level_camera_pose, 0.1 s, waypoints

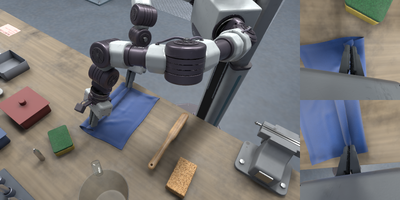R -68 633 604, -22 90 -38, -87 0 50, 4. L -186 634 404, -28 93 -23, -64 0 76, 5. Camera 652, 4 76 65, 100 -5 0
R483658401478590462413500550004 L454658351472593477436500576005

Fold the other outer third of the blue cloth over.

R484657401478590462413500549030 L454657351473593476435500576029
